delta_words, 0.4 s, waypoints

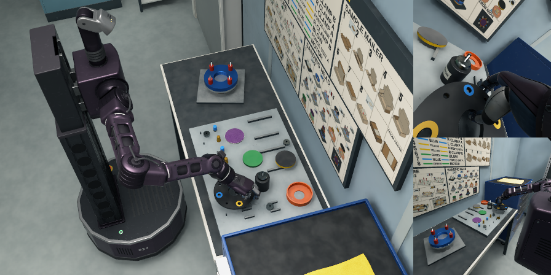R 41 1505 936, 12 99 -4, 95 -12 -29, 44, tips 13 11 104, 21 67 105, 6 67 105, -8 34 48, -18 34 43. Base. Camera 1577, -5 78 62, 100 7 0

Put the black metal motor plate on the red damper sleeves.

R left 9 up 35 away 11 ccw 1 tipright 1 close 15t504530492i498483497m499484496r500500500l500501499 B500500500
